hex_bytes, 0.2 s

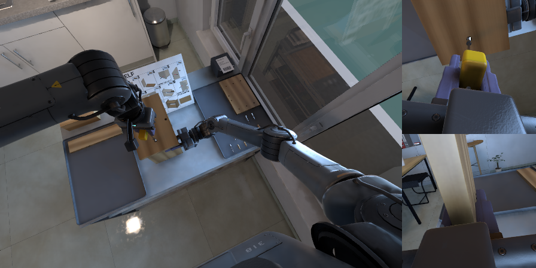R -160 767 204, -92 -1 -40, -40 1 92, 20. L -178 533 197, 0 100 0, 100 0 -5, 26. Base. Camera 963, 0 94 33, 100 0 0

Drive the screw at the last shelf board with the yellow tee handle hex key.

800800800800800800FFF8007FF81B800800800FFF800800800
